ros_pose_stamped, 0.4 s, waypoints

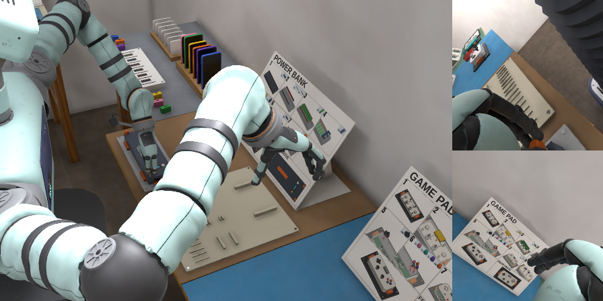R 477 -222 489, 0 0 -100, 100 0 0, 81, tips 13 -10 103, 18 89 104, 3 89 105. L 298 340 53, 0 0 -100, -21 98 0, 5, tips 13 -29 104, 20 -47 105, 5 -48 105. Base. Camera 217 -818 1064, 20 75 -63, 97 -24 2
right_pose: {position: {x: 0.4774, y: -0.2220, z: 0.4890}, orientation: {x: 0.707, y: 0.707, z: 0.001, w: 0.000}}
right_gripper: {position: 0.0806}
right_thumb: {thumb_x: 0.0126, thumb_y: -0.0103, thumb_z: 0.1033}
right_index: {index_x: 0.0178, index_y: 0.0890, index_z: 0.1043}
right_middle: {middle_x: 0.0034, middle_y: 0.0895, middle_z: 0.1053}
left_pose: {position: {x: 0.2978, y: 0.3405, z: 0.0533}, orientation: {x: -0.105, y: 0.994, z: -0.001, w: 0.000}}
left_gripper: {position: 0.0055}
left_thumb: {thumb_x: 0.0129, thumb_y: -0.0290, thumb_z: 0.1040}
left_index: {index_x: 0.0198, index_y: -0.0465, index_z: 0.1050}
left_middle: {middle_x: 0.0054, middle_y: -0.0476, middle_z: 0.1047}
base: {forward: 0.0000, left: 0.0000, turn_left: 0.000}

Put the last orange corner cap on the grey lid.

right_pose: {position: {x: 0.4779, y: -0.2218, z: 0.4888}, orientation: {x: 0.707, y: 0.707, z: 0.001, w: 0.000}}
left_pose: {position: {x: 0.2977, y: 0.3395, z: 0.0477}, orientation: {x: -0.105, y: 0.994, z: -0.001, w: 0.000}}
left_gripper: {position: 0.0000}
left_thumb: {thumb_x: 0.0135, thumb_y: -0.0360, thumb_z: 0.1016}
left_index: {index_x: 0.0190, index_y: -0.0433, index_z: 0.1039}
left_middle: {middle_x: 0.0052, middle_y: -0.0436, middle_z: 0.1029}
base: {forward: -0.0001, left: 0.0000, turn_left: 0.000}
